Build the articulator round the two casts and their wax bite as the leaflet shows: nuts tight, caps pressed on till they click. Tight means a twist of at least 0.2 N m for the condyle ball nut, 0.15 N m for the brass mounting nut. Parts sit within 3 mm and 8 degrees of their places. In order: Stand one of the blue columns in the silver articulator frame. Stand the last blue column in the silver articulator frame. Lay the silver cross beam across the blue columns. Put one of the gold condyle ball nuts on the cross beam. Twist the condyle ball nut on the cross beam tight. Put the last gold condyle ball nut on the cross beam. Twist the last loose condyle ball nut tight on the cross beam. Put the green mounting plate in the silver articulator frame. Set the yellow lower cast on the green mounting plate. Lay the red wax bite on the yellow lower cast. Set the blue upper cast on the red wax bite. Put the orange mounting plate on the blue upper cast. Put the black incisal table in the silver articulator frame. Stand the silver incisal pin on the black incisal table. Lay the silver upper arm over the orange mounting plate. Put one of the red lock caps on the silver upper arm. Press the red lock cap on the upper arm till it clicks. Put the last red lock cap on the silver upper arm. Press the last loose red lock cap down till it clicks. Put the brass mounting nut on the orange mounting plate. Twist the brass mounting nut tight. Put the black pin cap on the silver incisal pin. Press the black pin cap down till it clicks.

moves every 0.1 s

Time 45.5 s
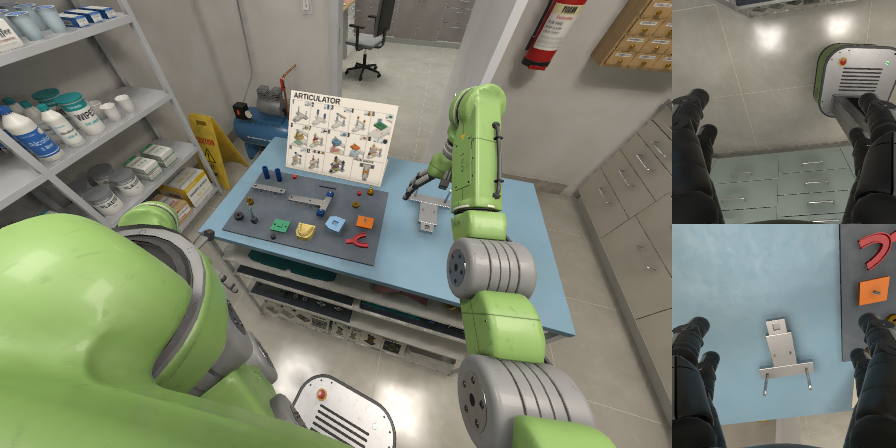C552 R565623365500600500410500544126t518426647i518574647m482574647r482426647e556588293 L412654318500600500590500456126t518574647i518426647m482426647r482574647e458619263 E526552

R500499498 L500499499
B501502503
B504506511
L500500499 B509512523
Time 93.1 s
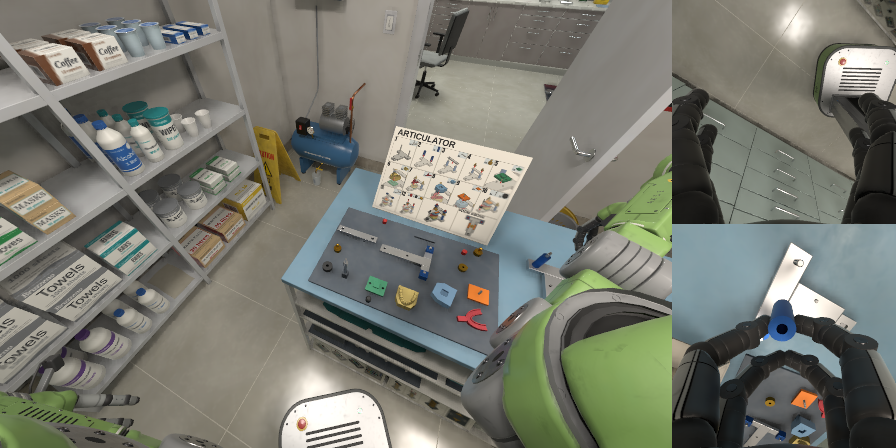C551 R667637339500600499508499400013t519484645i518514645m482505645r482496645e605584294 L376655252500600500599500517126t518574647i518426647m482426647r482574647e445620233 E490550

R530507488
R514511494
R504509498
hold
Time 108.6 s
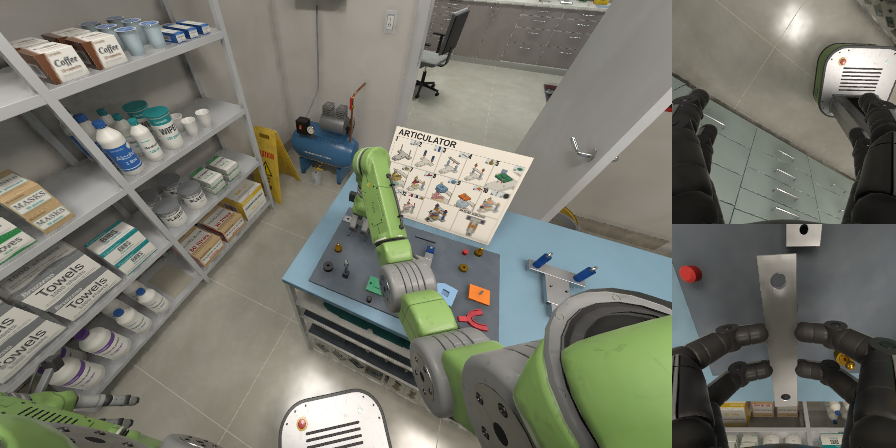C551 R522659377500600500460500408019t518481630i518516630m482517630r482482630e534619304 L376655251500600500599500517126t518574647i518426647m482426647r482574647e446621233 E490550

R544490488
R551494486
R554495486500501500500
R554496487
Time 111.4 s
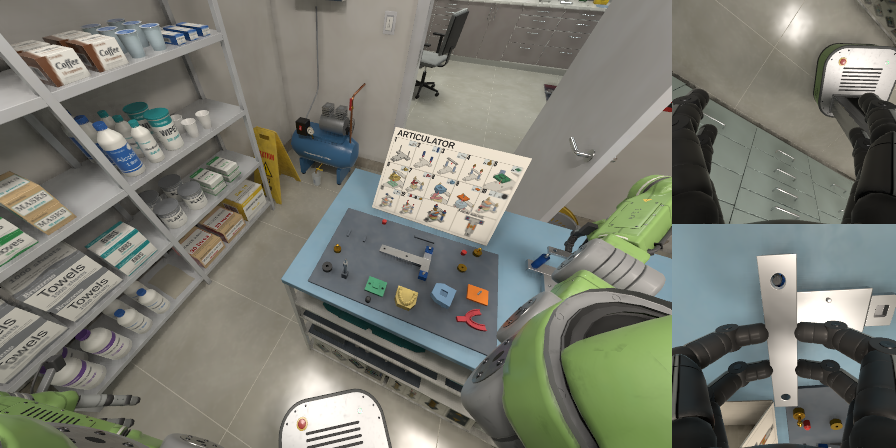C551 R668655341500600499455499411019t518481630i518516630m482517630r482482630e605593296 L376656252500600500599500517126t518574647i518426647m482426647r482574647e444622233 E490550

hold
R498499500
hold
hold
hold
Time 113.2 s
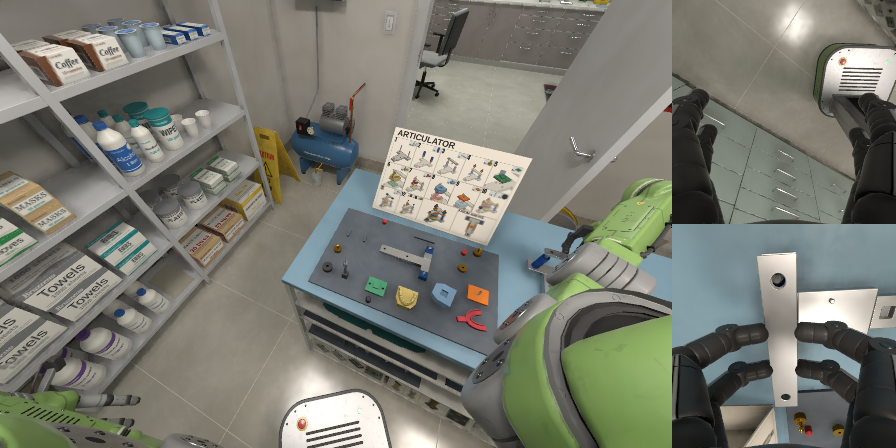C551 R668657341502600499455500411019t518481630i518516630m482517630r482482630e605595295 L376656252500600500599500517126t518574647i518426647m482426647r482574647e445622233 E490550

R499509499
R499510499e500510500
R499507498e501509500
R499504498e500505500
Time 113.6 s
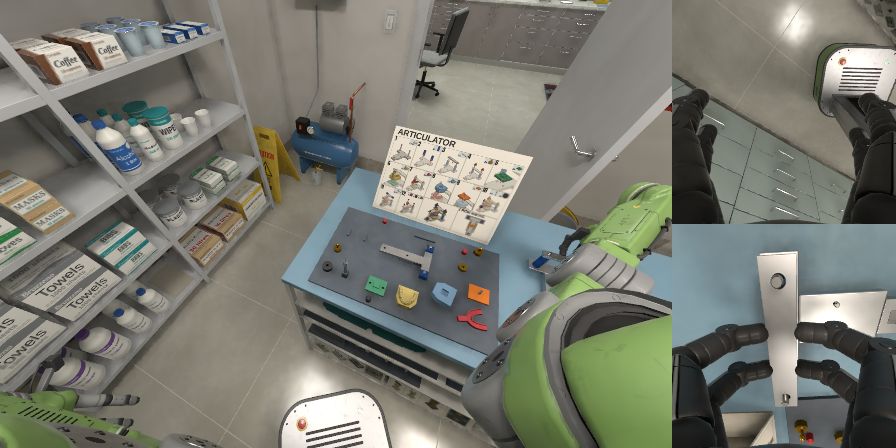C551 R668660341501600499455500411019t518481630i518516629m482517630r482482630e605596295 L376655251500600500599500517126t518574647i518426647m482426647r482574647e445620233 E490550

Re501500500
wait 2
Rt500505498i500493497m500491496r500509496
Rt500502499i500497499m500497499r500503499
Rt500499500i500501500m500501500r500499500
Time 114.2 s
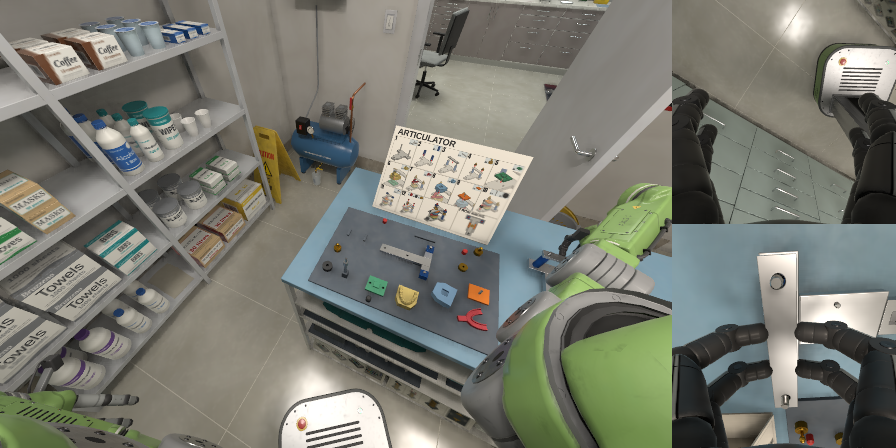C551 R668660341501600499455500411020t518480630i518517630m482518630r482481630e605596296 L376655252500600500599500517126t518574647i518426647m482426647r482574647e445620233 E490550

Rt500499500
Rt500498500i500502500m500502500r500499500
Rt500498500i500502500m500502500r500498500
Rt500494501i500507500m500506500r500495500
Rt500495500r500494500
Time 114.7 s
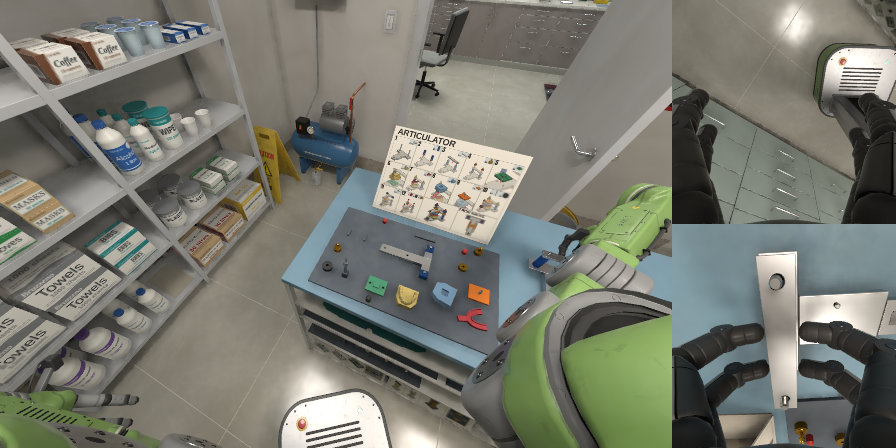C551 R668660341501600499455500411029t518476631i518521630m482521630r482478630e605596295 L376655252500600500599500517126t518574647i518426647m482426647r482574647e445620233 E490550

Rt500497500r500496500
Ri500503501m500502501
R499497499t500501500
R499488499
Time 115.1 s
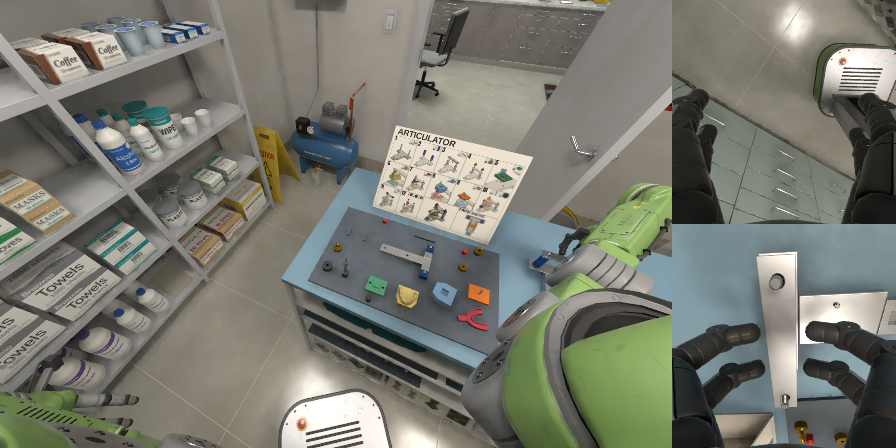C551 R668659341501600499455500411034t518474631i518525631m482525631r482475630e605596296 L376655252500600500599500517126t518574647i518426647m482426647r482574647e445620233 E490550

R496479500500499500500t500505500i500497500m500497500r500502500
R482475505500494500500t500502500i500498499m500498499
R466478510500488500500t500504498i500494497m500494497r500506498
R455488513500484500500t500502500i500498500m500498500r500503500
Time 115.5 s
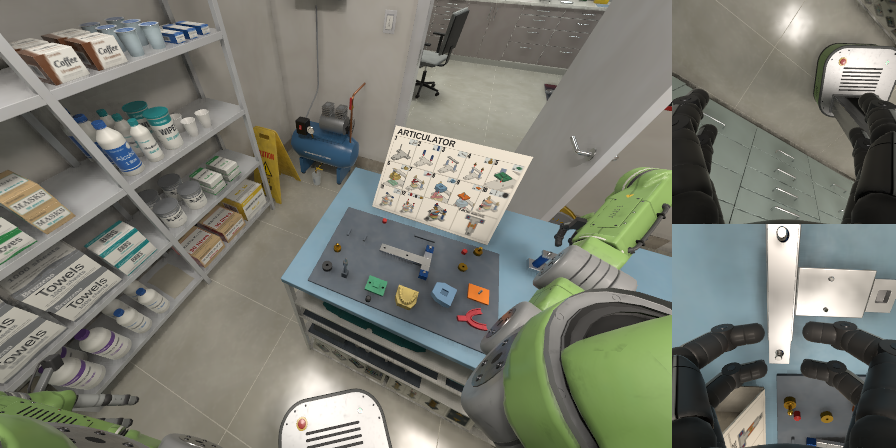C551 R658650345502600500466501406027t518478630i518521629m482521629r482478630e600597296 L376655252500600500598500517126t518574647i518426647m482426647r482574647e445620233 E490550

R449498516500482501500t500501499i500496499m500496499r500504499
R448503517499482502500t500499501i500500501m500501501r500500501
R448504517499482502500t501500500i500498500m500498500r500502500
R448504517500481501500t500504499i500494498m500494498r500507498
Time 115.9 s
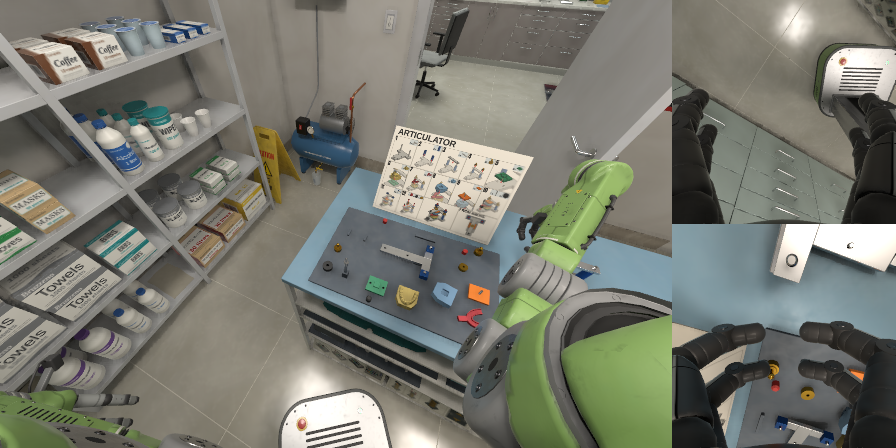C551 R637651352501600500492500400025t518479630i518520630m482520630r482480630e587604296 L376655252500600500599500517126t518574647i518426647m482426647r482574647e445620233 E490550

R449506516500481501500t500501501i500501501m500501501r500499501
R451510515499482501500t500500501r500498501
R457515513499485501500e478506501 Le500501500
R472519508500491501500
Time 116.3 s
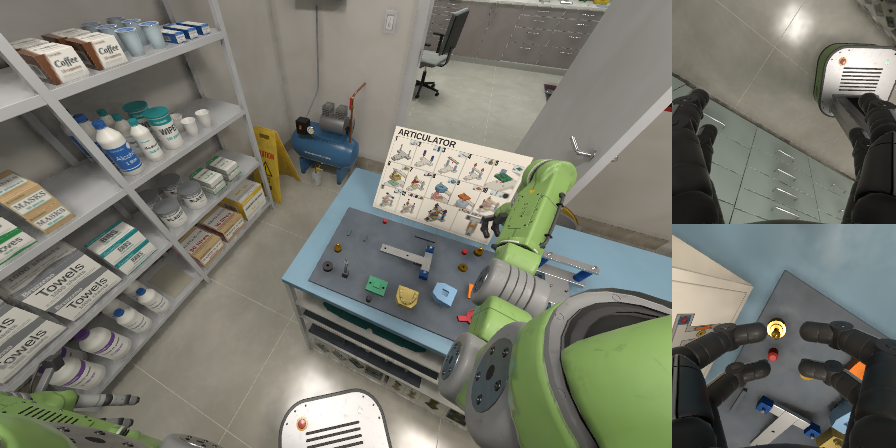C551 R618657359501600500517499401025t518479631i518520630m482520630r482480630e576609296 L376656251500600500599500517126t518574647i518426647m482426647r482574647e445621233 E490550

R487520503500496501500
R496513500
hold
R500499499501500501500
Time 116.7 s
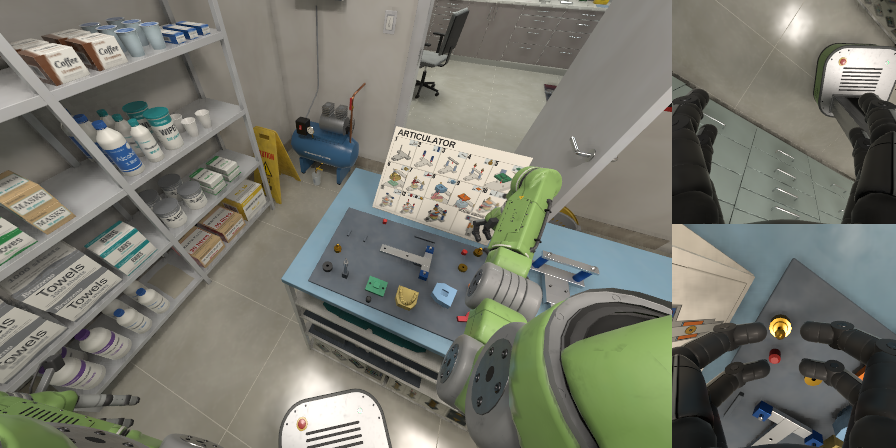C551 R616662359500600500519500402025t519479631i518521630m482521631r482479630e574611296 L376656251500600500599500517126t518574647i518426647m482426647r482574647e445621233 E490550

hold
hold
R498507500
R496515501500500499500
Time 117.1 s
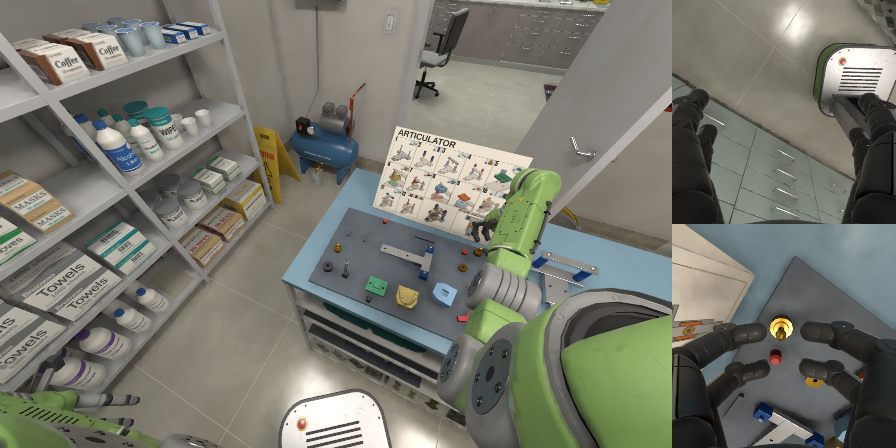C551 R615664360500600500519500402025t519479631i518521630m482521631r482479630e574612296 L376656252500600500599500517126t518574647i518426647m482426647r482574647e445621233 E490550

R496519501
R498518501
R499516499
R499513499
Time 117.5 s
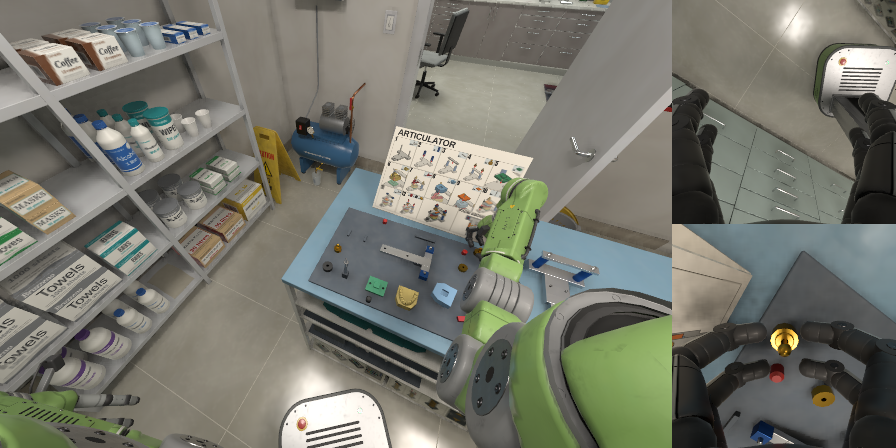C551 R615672360500600500519500402025t519479631i518521630m482521631r482479630e573616295 L376656251500600500599500517126t518574647i518426647m482426647r482574647e445621233 E490550

R500511499
R500510499
hold
R499501498
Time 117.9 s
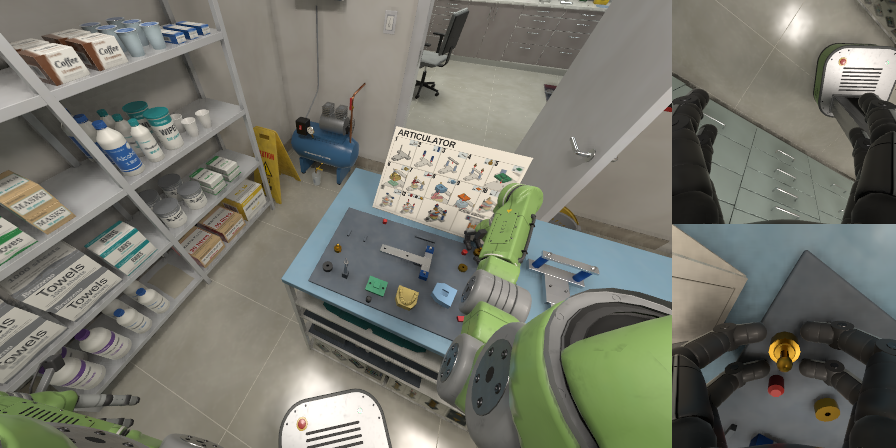C551 R615676360500600500519500402025t519479631i518521630m482521631r482479630e573617295 L376656251500600500599500517126t518574647i518426647m482426647r482574647e445621233 E490550

hold
Rt500504500i500497500m500497500r500503500
R500499499t500506500i500495500m500495500r500505500
hold
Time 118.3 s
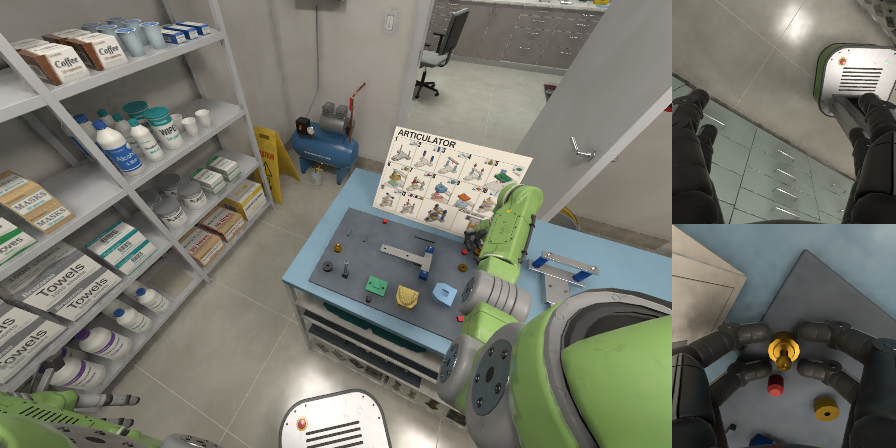C551 R615676360500600500519500402018t519484631i518518631m482518631r482482630e573618295 L376656251500600500599500517126t518574647i518426647m482426647r482574647e445621233 E490550

Ri500495500m500495500r500505500
Rt500502500i500495500m500495500r500505500
Rt500502500i500495500m500495500r500505500
Rt500503500i500495500m500495500r500505500
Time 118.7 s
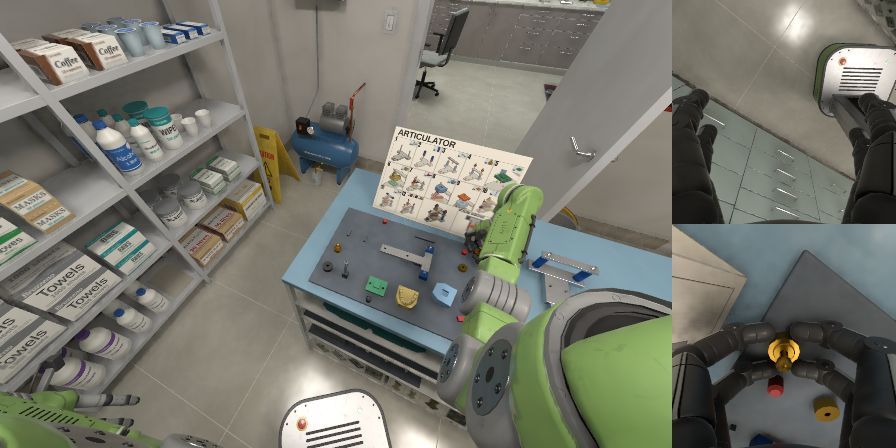C551 R615676360500600500519500402010t519486631i518512631m482512631r482488630e573617295 L376656251500600500599500517126t518574647i518426647m482426647r482574647e445621233 E490550

Rt500504500i500495500m500495500r500505500
Rt500504500i500495500m500495500r500505500
Rt500504500i500495500m500495500r500505500
Rt500499500i500501500m500495500r500505500
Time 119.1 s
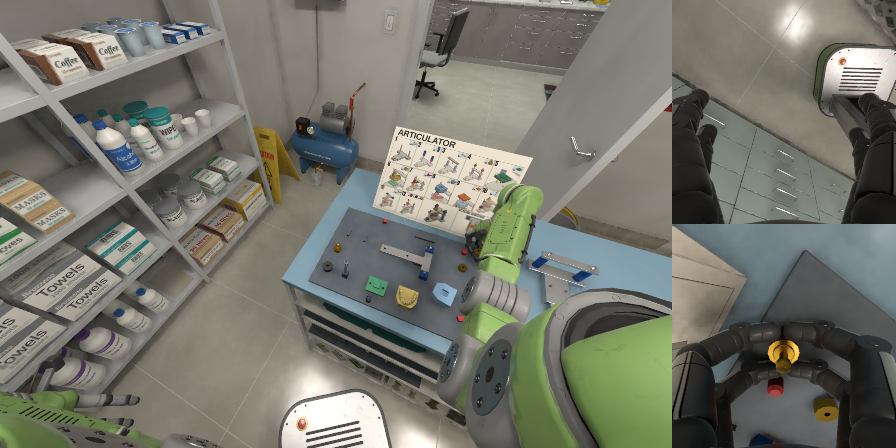C551 R615676360500600500519500402001t519491631i518508631m482507631r482493631e573617295 L376656251500600500599500517126t518574647i518426647m482426647r482574647e445621233 E490550

Rt500504496i500493495m500493495r500507495
Rt500507494i500488491m500488491r500512491
hold
Rt500507497i500490495m500488493r500512493
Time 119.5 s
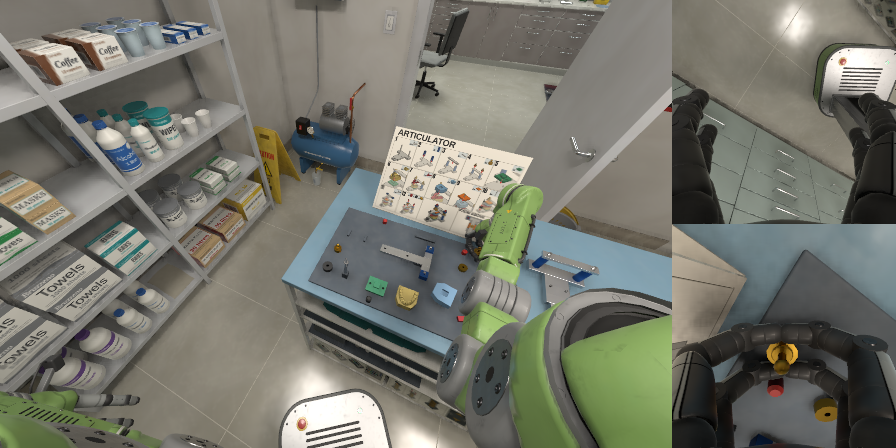C551 R615676360500600500519500402000t519493628i518504628m482506630r482494630e573618295 L376656251500600500599500517126t518574647i518426647m482426647r482574647e445621233 E490550

R499495499t500508496i500488493m500485491r500515491
R499490499t500509495i500485491m500483488r500518488
R500483499t500511493i500483488m500480486r500520486
R500477499i500482487
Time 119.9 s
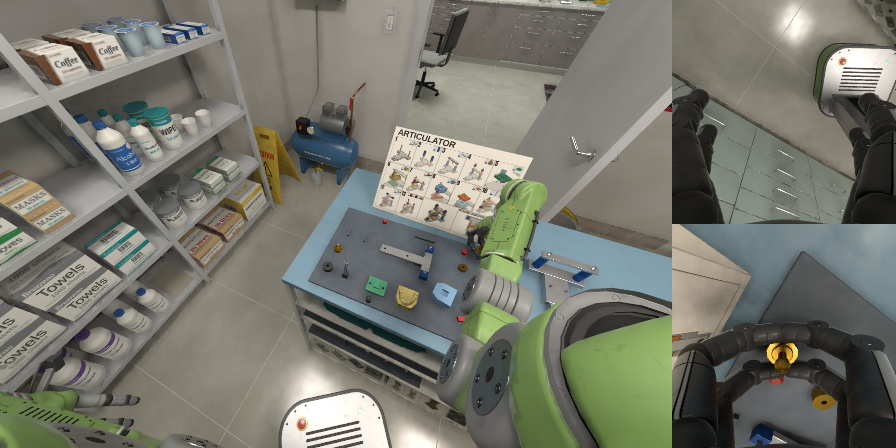C551 R615671360500600500519500402000t519494629i518503629m482506630r482494630e573616295 L376656251500600500599500517126t518574647i518426647m482426647r482574647e445621233 E490550

R499477499t500512492m500479485r500521485
R499481499t500513491i500480485m500477483r500523483
R499489499t500515489i500478482m500475480r500525480
Rt500517487i500476479m500473477r500527477
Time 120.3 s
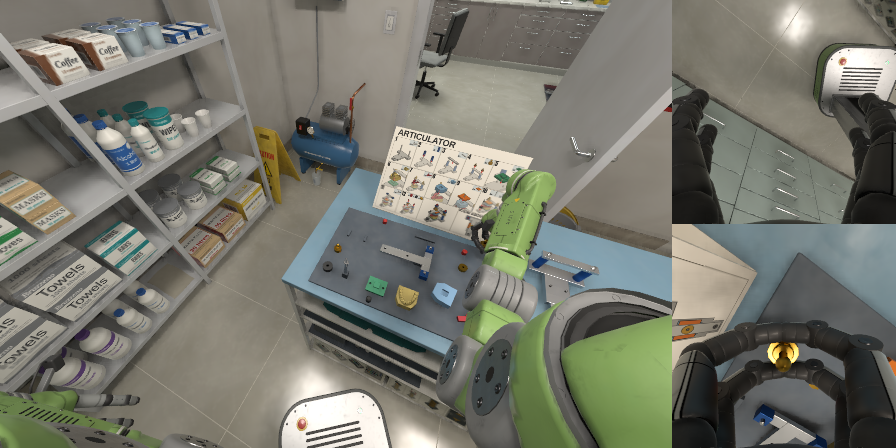C551 R614665360500600500519500402000t519495630i518503630m482504630r482496630e573613296 L376656251500600500599500517126t518574647i518426647m482426647r482574647e445621233 E490550

Ri500475478r500526478
Rt500515489i500478482m500477481r500523481
R501497498500499500500t500513490i500481484m500480484r500520484
R506490497500495500500t500511492i500484487m500483487r500517487
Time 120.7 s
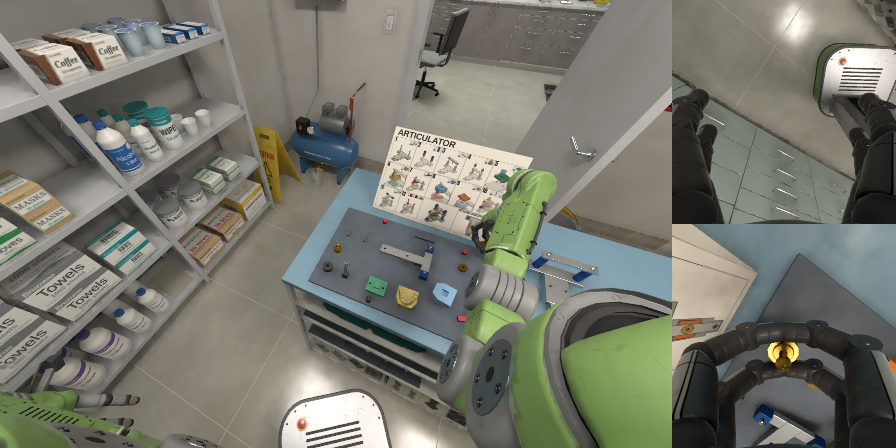C551 R615664360500600500520500402000t519495630i518503630m482503631r482496631e573613296 L376656251500600500599500517126t518574647i518426647m482426647r482574647e445621233 E490550

R513483495500489500500t500510493i500485489m500485488r500516488
R525481491500479500500m500484488
R536482488500471500500
R541484486500467500500m500485489
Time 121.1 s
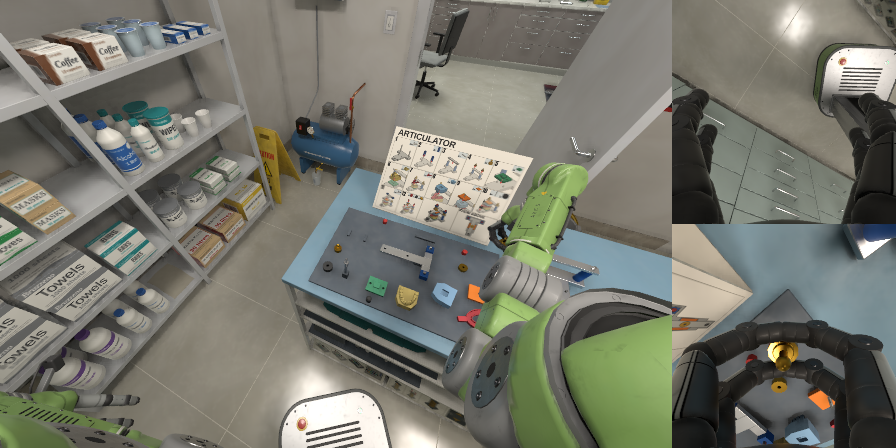C551 R627657356500600500552500415000t519495630i518503631m482503631r482496631e579606296 L376656251500600500599500517126t518574647i518426647m482426647r482574647e445621233 E490550

R542485486500466500500i500486489r500515489
R542485486501466500500
R541486486501466500500i500486490
R541488486500466499500m500486489e526483501
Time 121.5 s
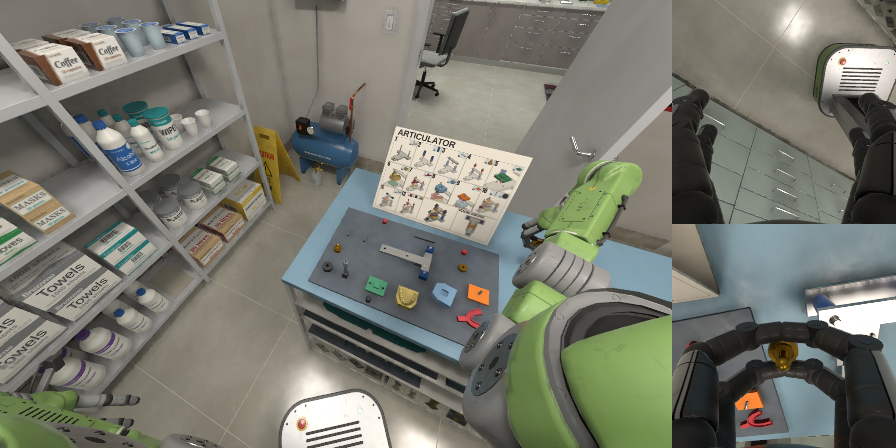C551 R645651351499600500587501451000t519495630i518503631m482503631r482496631e590596296 L376655251500600500599500517126t518574647i518426647m482426647r482574647e445621233 E490550

R538491487500469499500t500509493r500514489
R526501491500478500500t500509494i500487490m500486490r500514490
R513509495501488499500
R504508498
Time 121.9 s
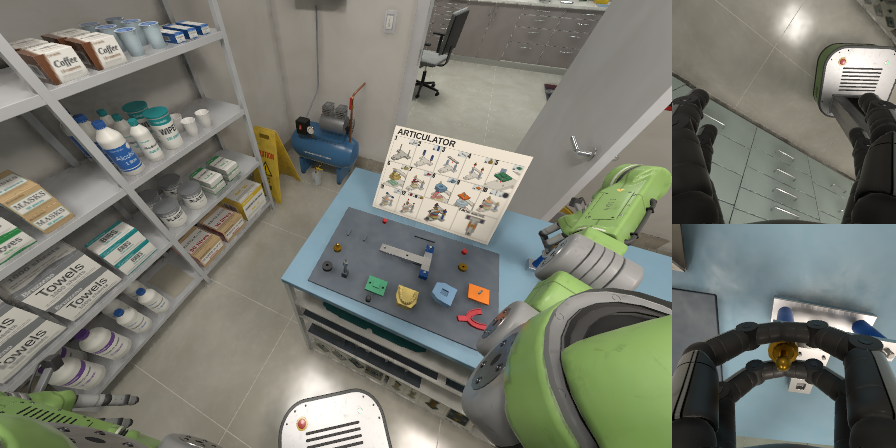C551 R655652348499600500597501477000t519495631i518503631m482503631r482496631e597591297 L376655252500600500599500517126t518574647i518426647m482426647r482574647e445620233 E490550

R500501499i500488491m500487490r500513490
Rt500508494m500488491
Rr500513491
R499500498
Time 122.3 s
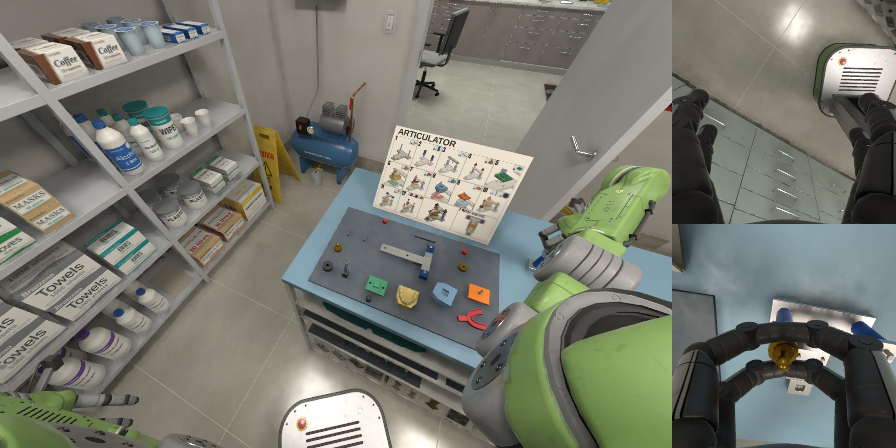C551 R656652348500600500597500477000t519495631i518503631m482503631r482496631e597592297 L376655251500600500599500517126t518574647i518426647m482426647r482574647e445620233 E490550

R500502496r500513490
R500503495
R499502496
R499500498500500500500
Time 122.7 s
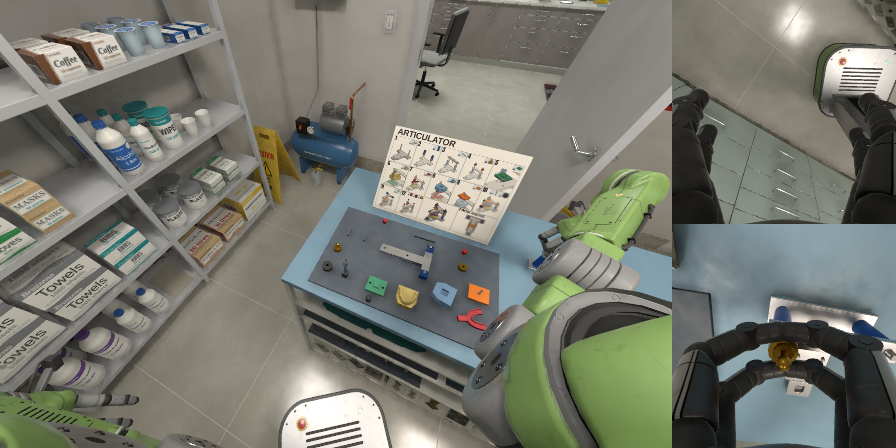C551 R656654347500600500597500477000t519495631i518503631m482503631r482496631e597593296 L376655252500600500599500517126t518574647i518426647m482426647r482574647e445620233 E490550

hold
hold
R499500499
R499502499
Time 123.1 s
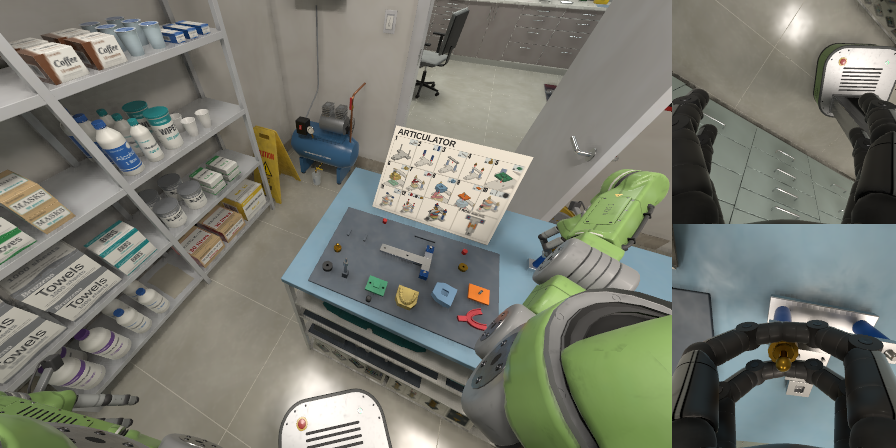C551 R656654347500600500597500477000t519495630i518503631m482503631r482496631e597593296 L376655252500600500599500517126t518574647i518426647m482426647r482574647e445620233 E490550

R499504499t500508495i500489492r500512491
R499505499t500506496i500491494m500490493r500510493
Rt500507495i500490493m500489492r500511492
Ri500489491m500488491r500512491
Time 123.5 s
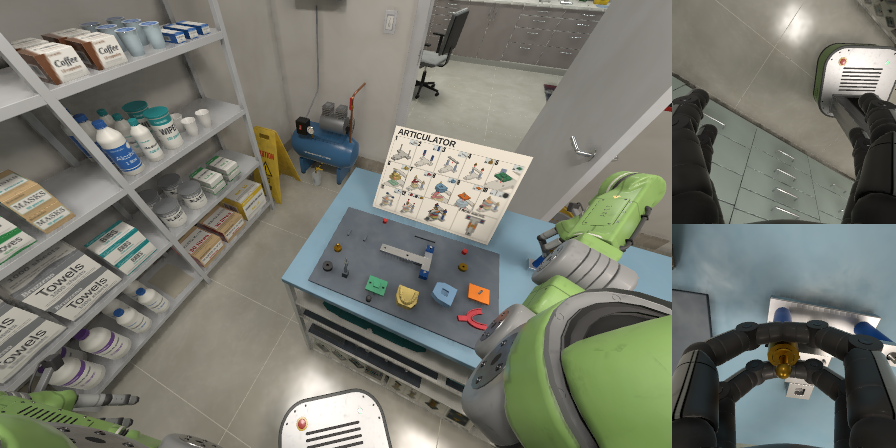C551 R656655347500600500597500477000t519495631i518503631m482503631r482496631e597594296 L376655252500600500599500517126t518574647i518426647m482426647r482574647e445620233 E490550

Rt500508494i500488491r500513490
Rm500487490
R499501499500502501500t500509493i500487490r500514489
R499501499500513501500t500509494m500486490
R499501499500526500500
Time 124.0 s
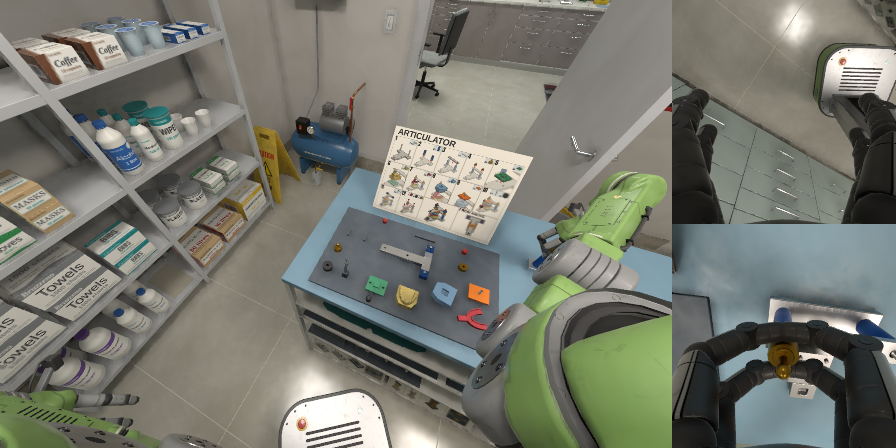C551 R656655347499600500595501469000t519495630i518503631m482503631r482496631e598594296 L376655252500600500599500517126t518574647i518426647m482426647r482574647e445620233 E490550

R499501499499540500500r500514490
R499501499499551500500i500487491m500487490
R499501499500556500500r500513490
R499501499500557500500t500508494
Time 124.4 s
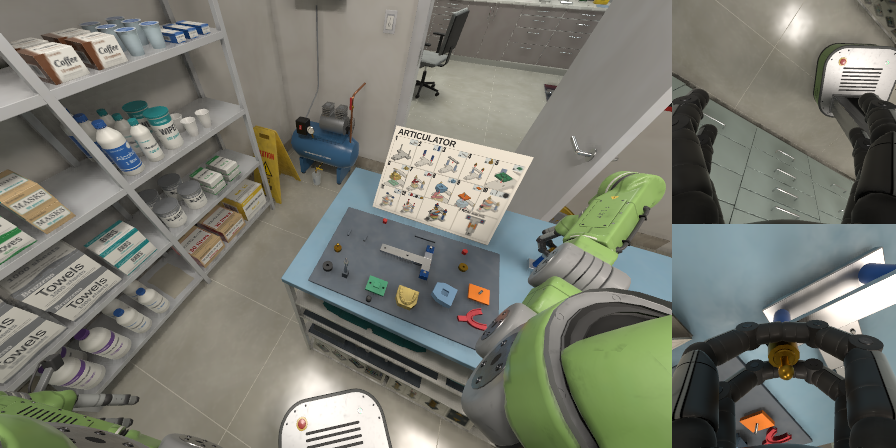C551 R656656347500600500553500415000t519496631i518503631m482503631r482496631e598597296 L376655252500600500599500517126t518574647i518426647m482426647r482574647e445620233 E490550

R499500498499557500500i500488492m500488491r500512491
R499499498499557500500i500488491r500513491
R499499498500556500500t500509494i500487491m500487490r500514490
R499499498500556500500r500513490
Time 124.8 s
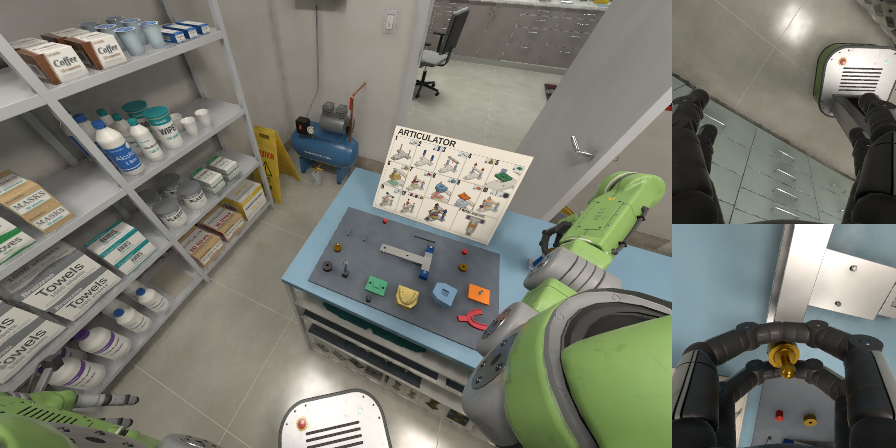C551 R655656347499600500472500404000t519495631i518503631m482504631r482496631e598601296 L376655251500600500599500517126t518574647i518426647m482426647r482574647e445620233 E490550

R499499498500556500500
R500499498500556499500r500514490
R500499498499556500500t500510493i500486489m500485489r500515489
R500499498499556500500t500518485i500473476m500473476r500527476
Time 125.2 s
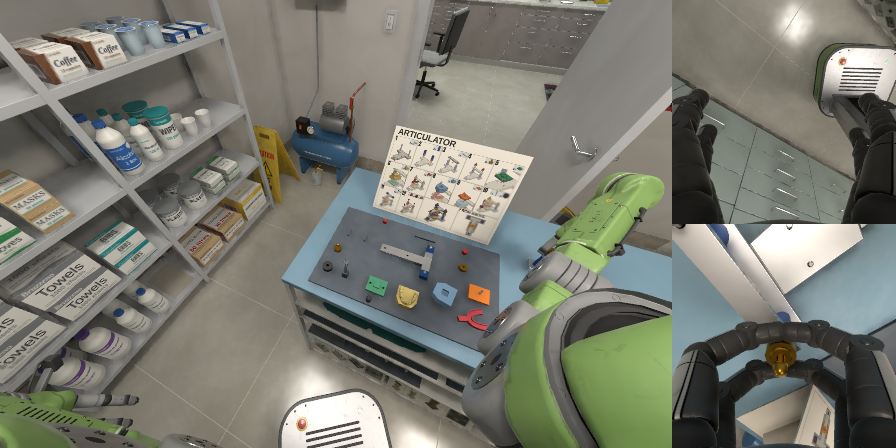C551 R655656347499600500410499457000t519495631i518504631m482504631r482496631e598604297 L376655251500600500599500517126t518574647i518426647m482426647r482574647e445620233 E490550

R501498498500556500500
R501498497500557500500
R501498496500557500500t499518485r500527475
R501498496500556499500
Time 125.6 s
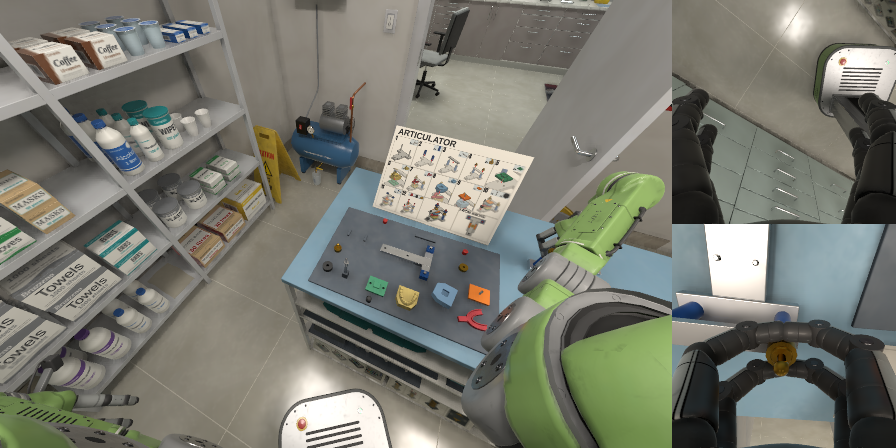C551 R655656347499600500408499539000t519495631i518505631m482504632r482497632e598606297 L376655251500600500599500517126t518574647i518426647m482426647r482574647e445620233 E490550

R500498496500556499500t499507495i500488492m500488491r500511491
R500498496500557500500t500508495
R500498497500557500500t500509494i500486491m500486490r500513490
R499498497500556500500
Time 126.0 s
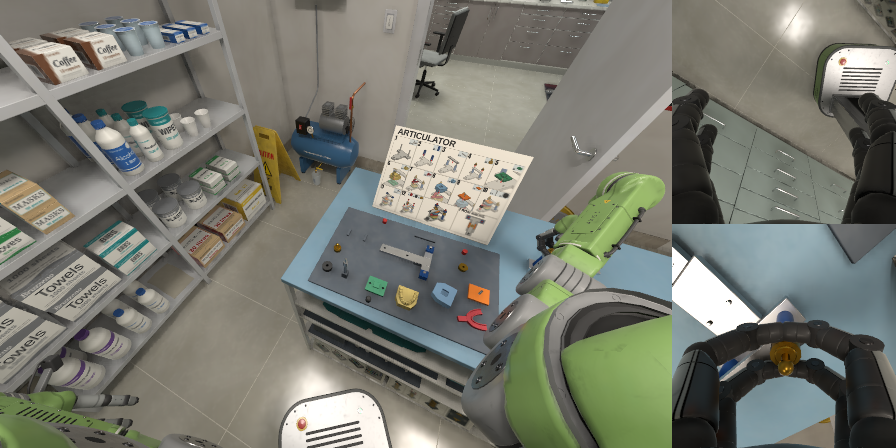C551 R655656347500600500468500595000t518496631i518504631m482505631r482497631e598608297 L376655251500600500599500517126t518574647i518426647m482426647r482574647e445620233 E490550

R499498498500556500500t500507495i500489493m500488492r500510492
R499499498500557500500t500506495i500490493m500489492r500510492
R499499498500556500500t500518485i500473476m500471475r500527475
R500499498500556500500
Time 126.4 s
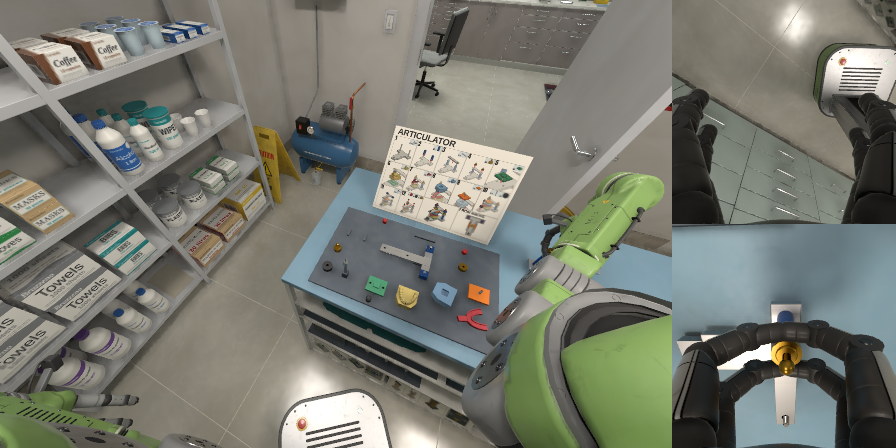C551 R655656347499600500549501587000t518496631i518504631m482506631r482496631e599608297 L376655251500600500599500517126t518574647i518426647m482426647r482574647e445620233 E490550

R500498498500556500500
R500498498500555499500
R501499498500546499500
R501499498500534500500t500517485i500474476m500471476r500528476
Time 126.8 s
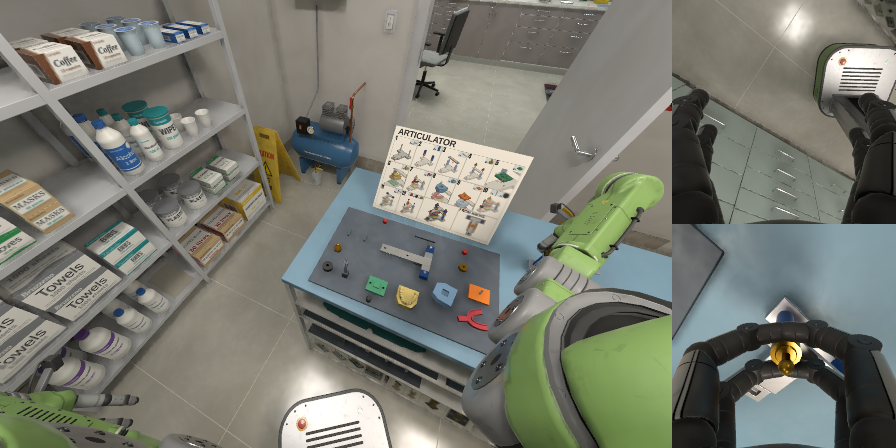C551 R655656347500600500596500527000t518496631i518503631m482505631r482496631e599609297 L376655251500600500599500517126t518574647i518426647m482426647r482574647e445620233 E490550

R500499497500519500500t500511490i500482484m500479484r500520484
R500498497500505500500t500498497i500498494m500496494r500503494
R501498497500489500500t500489501i500511499m500509499r500490499
R501497497501474500500t500488502i500513500m500511500r500489500
